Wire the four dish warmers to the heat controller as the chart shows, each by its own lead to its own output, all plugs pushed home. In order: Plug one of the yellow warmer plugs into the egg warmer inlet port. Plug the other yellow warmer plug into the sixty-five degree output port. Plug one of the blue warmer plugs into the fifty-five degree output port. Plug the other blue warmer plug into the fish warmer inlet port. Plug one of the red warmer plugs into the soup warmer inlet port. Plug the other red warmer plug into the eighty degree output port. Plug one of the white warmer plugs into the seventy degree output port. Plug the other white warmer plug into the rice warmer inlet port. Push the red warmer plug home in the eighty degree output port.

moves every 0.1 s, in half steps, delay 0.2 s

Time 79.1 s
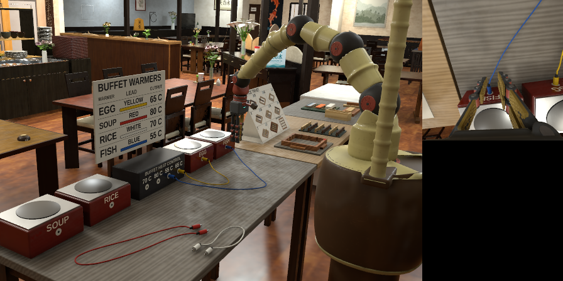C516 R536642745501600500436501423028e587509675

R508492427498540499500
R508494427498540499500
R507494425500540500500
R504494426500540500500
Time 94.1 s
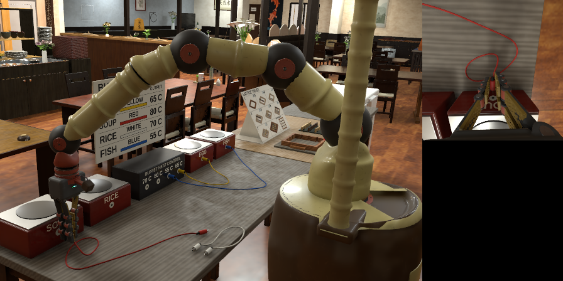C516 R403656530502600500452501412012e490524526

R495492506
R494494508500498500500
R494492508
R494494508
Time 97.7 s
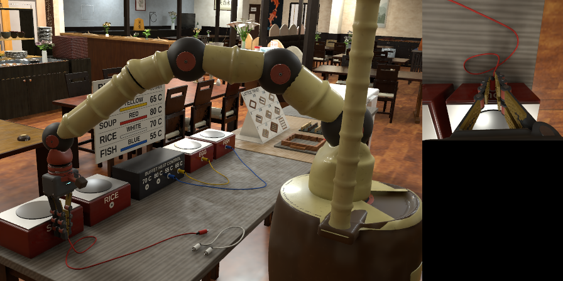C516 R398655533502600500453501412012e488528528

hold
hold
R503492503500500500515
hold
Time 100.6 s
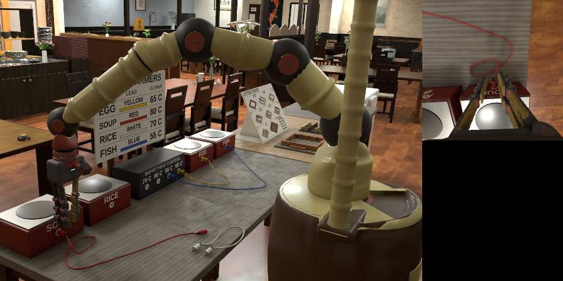C516 R406642530502600500444501417028e495513526

R567496513498540499500
R565498515498540499500
R564496516500540500500
R568496515500540500500
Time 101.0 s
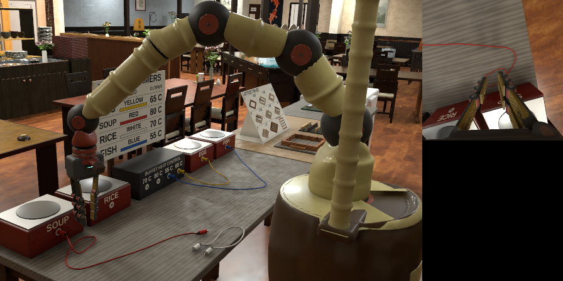C516 R418641532501600499424501435028e502505527

R569496517500540500500
R569498520500540497500
R568498522500540497500
R567498519498540499500
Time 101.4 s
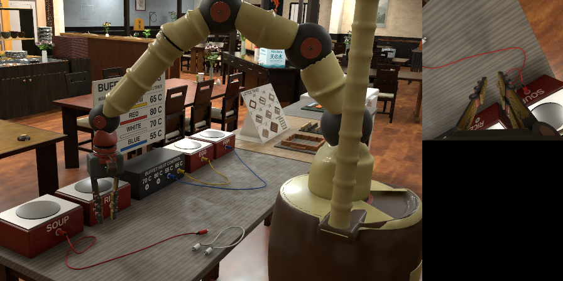C516 R432641535501600499409501459028e509498528

R566496520500540500500
R566496523501540498500
R565496525501540498500
R568500522500540500500
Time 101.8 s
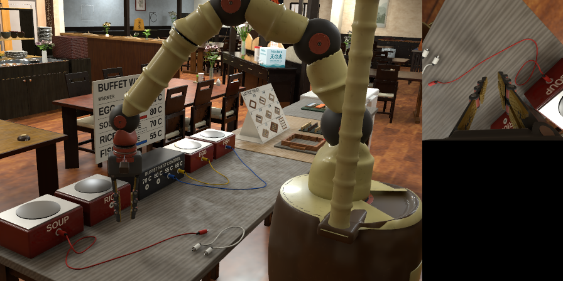C516 R444641540501600499401501486028e515493531

R566500523500540500500
R567500526500540500500
R566500523500540500500
R566502520501540498500
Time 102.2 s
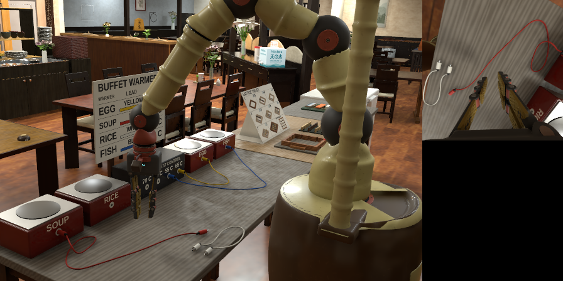C516 R457642545500600498401500514028e522489533

R566504520500540497500
R565504522498540499500
R565504525500540500500
R565504525500540500500
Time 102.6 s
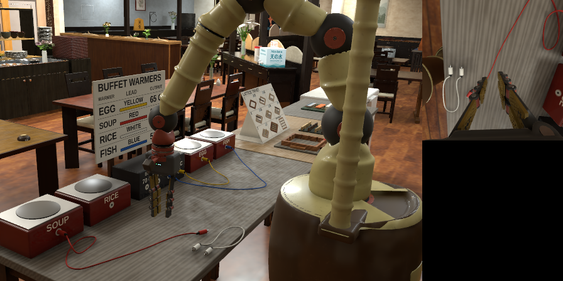C516 R470643549500600498409501541028e527486535

R562506525501540498500
R562508522501540498500
R560512521500538500500
R557516518500534500500
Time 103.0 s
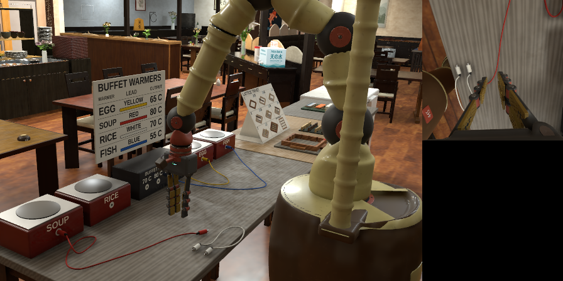C516 R482645554500600498424501565028e532484538

R553522518500530500500
R544524516501526498500
R534526512501520498500
R521528509500514500500
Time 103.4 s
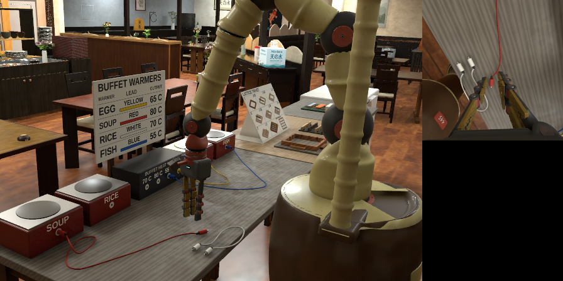C516 R493650558499600498440501580028e534485542

R513522506
R506512502
hold
hold
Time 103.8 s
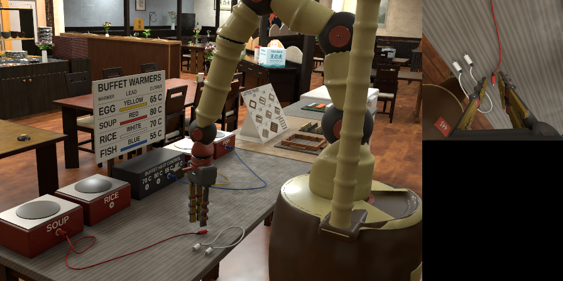C516 R495655559499600498445501584028e532488544

R503498500
hold
hold
hold
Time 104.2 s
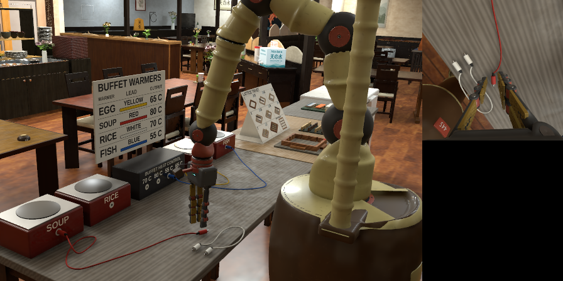C516 R496655559499600498445501583028e532488544

hold
hold
R502498501
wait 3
R503498503
R503502503
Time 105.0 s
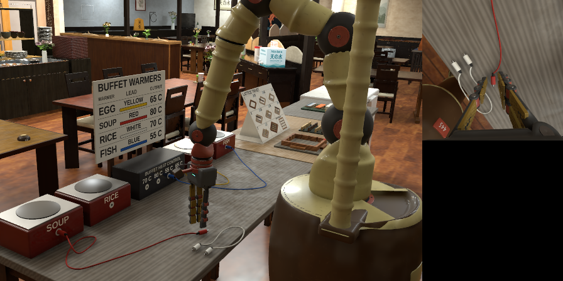C516 R495655559499600498445501583028e532488544

R503508503
R500512503500502500500
R502516504
R503518503
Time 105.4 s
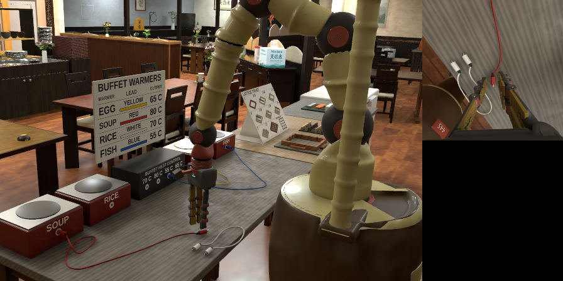C516 R495657559499600498445501584028e530489545

R506520502
R503520503
R503518503
R504514501
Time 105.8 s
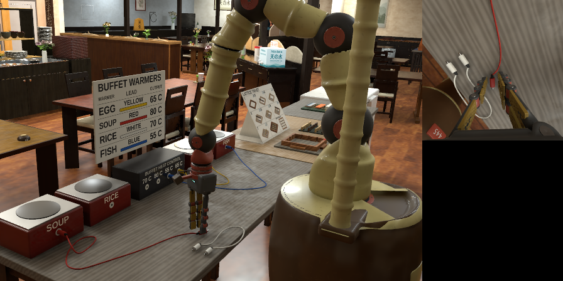C516 R495661560499600498446502584028e528493546

R504508501
R503504500
hold
hold
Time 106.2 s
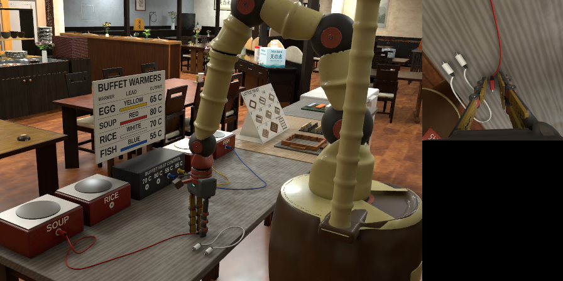C516 R496664560499600498446501584028e526495547

hold
hold
R503498500500500500473
hold
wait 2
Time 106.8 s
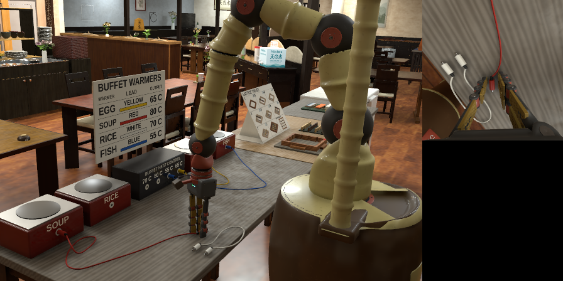C516 R496664560499600498446501584028e526495547

hold
hold
hold
hold
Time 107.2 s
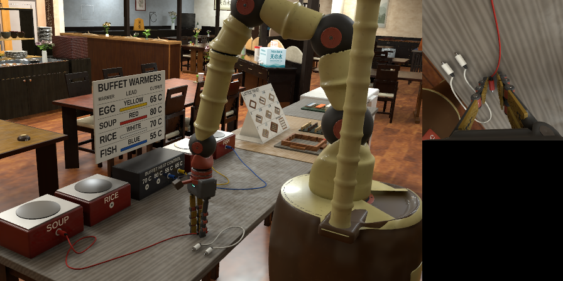C516 R496664560499600498446501584015e526495547

hold
hold
hold
hold
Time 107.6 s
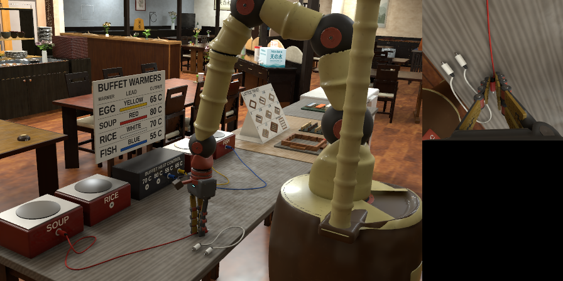C516 R496664560499600498446501584013e526495547

R503492500
R503488500
R503482503
R503476503500498500500
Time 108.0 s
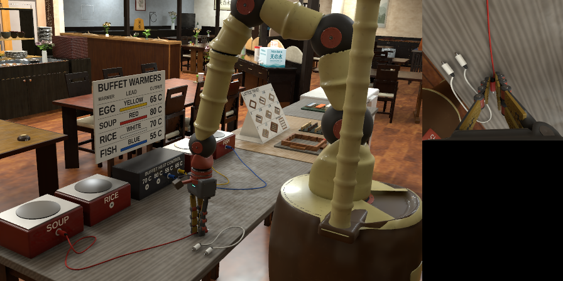C516 R496663560499600498446501584012e527494546

R501466508500492500500
R497460516500486500500
R494458526500480500500
R493462533500474500500
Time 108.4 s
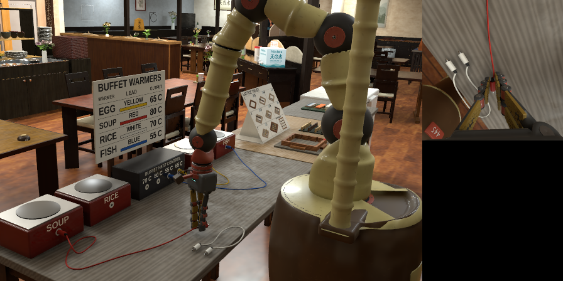C516 R495658561499600498441501581012e530490546

R494470539500468500500
R493472543500466500500
R492478545500464500500
R490482546501462498500
